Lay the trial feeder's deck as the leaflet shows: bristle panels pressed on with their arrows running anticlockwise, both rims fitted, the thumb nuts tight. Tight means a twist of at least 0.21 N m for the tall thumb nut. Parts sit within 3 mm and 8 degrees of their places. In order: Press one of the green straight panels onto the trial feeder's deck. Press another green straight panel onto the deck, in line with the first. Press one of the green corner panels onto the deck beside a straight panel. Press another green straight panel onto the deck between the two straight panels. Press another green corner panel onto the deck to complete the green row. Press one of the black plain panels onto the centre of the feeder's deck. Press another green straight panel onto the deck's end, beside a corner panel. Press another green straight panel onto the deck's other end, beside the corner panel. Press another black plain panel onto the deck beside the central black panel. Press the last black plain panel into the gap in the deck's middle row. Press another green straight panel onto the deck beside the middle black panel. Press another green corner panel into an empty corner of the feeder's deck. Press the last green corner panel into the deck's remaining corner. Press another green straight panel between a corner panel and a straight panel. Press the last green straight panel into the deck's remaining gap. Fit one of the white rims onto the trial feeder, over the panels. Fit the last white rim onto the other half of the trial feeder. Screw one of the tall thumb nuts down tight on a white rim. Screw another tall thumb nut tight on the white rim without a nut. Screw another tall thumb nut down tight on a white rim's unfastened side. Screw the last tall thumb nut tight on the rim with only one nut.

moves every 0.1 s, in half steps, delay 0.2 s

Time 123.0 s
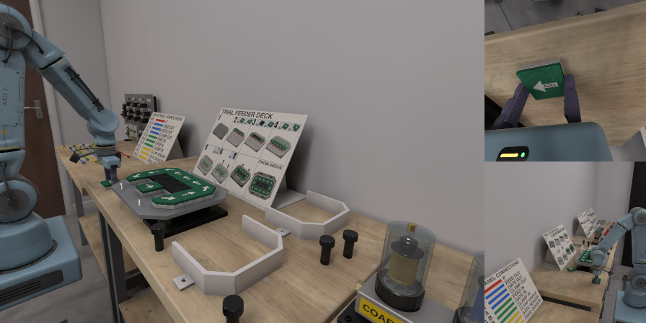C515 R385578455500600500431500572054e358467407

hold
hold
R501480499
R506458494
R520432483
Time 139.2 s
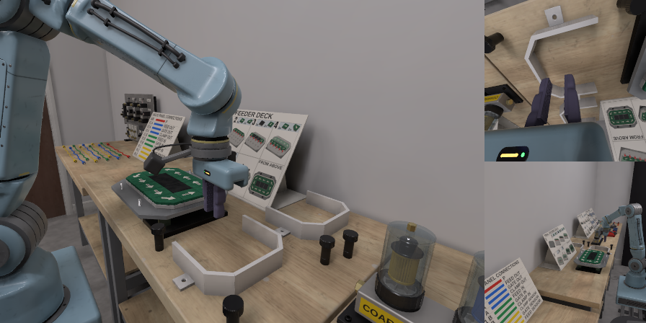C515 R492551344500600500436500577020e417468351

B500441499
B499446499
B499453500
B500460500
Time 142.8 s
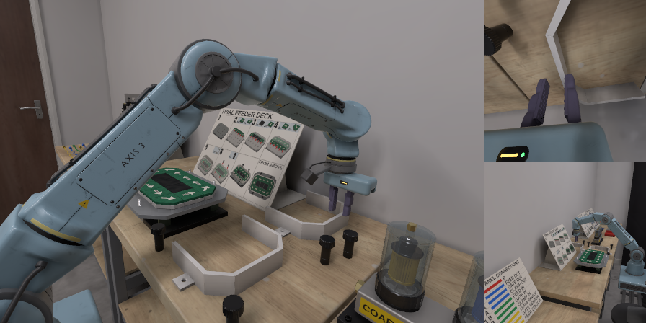C515 R558566383500600500435500576024e486496350

R503530500
R499530499
R499524499
R500514500
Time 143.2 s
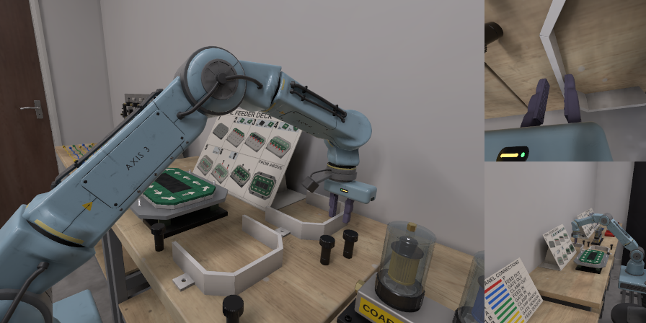C515 R559572383499600500435500576024e488498350

R500506500500500500476
R501500499
R503498497
hold
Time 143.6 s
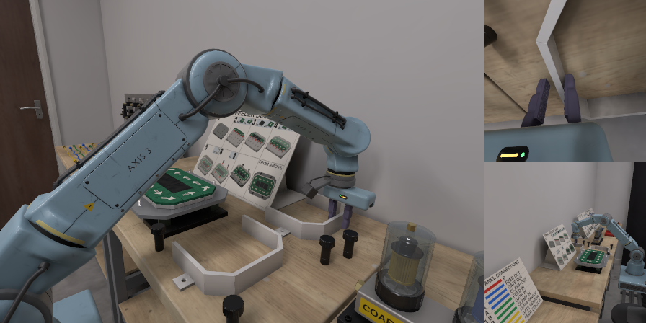C515 R559575383499600500435499576015e489499351

hold
hold
hold
hold
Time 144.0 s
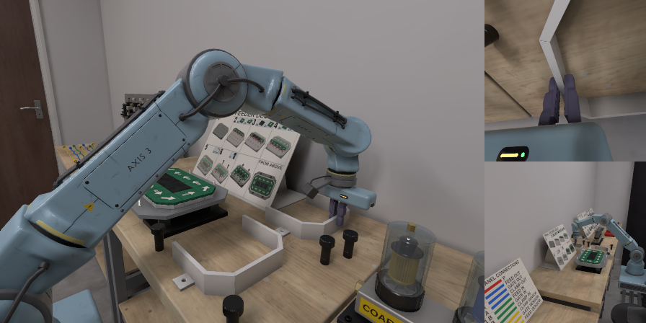C515 R559574383500600500435500576007e489499351

R500482500
R500458500
R499426499
R493408493
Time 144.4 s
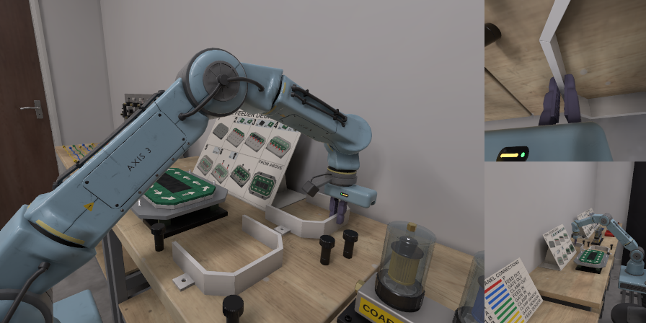C515 R559572383500600500435500576007e489499351

R474416467
R451438441
R432448435
R420454444
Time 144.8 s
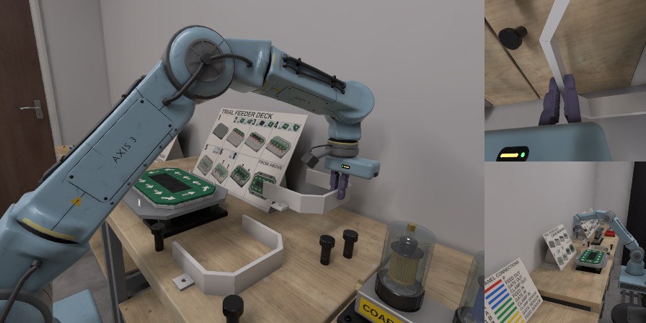C515 R555555378500600500435500576007e484493346

R410462459
R403468472500500500500
R398476487
R393482498
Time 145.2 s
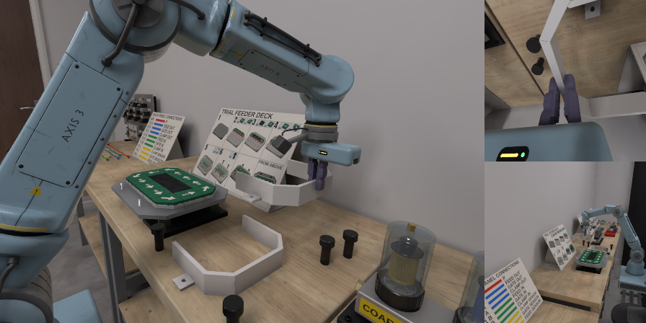C515 R538546367500600500435500576007e467478335

R391490511
R392498521
R396504531500498500500
R398508535
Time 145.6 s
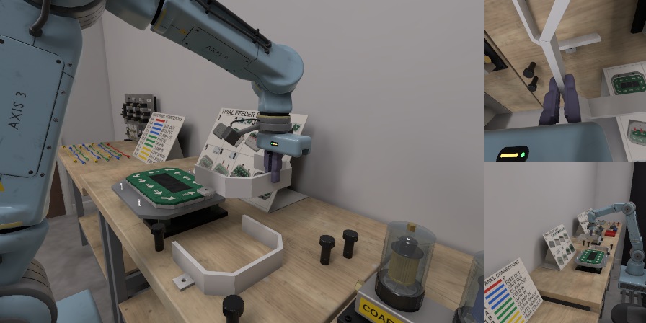C515 R512543368501600500435500576007e447469324

R400512541
R406516544
R409522547
R414526547500500500500
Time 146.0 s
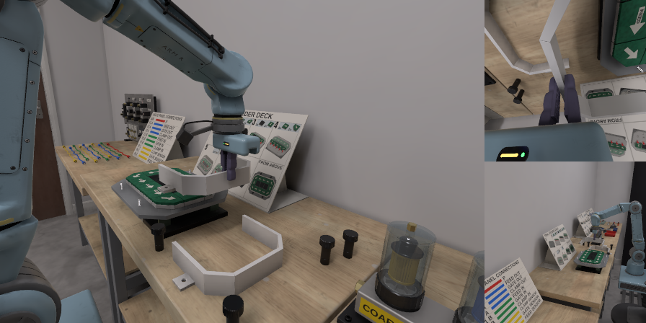C515 R492545375501600500435501576007e439467320

R434526539
R460520525
R483512511
hold
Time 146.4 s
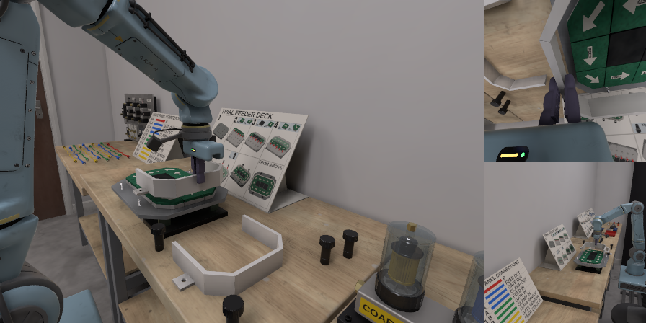C515 R476551384502600500435501576007e436467321

hold
R501498501
hold
R500506503500500503500
R500514503500500506500
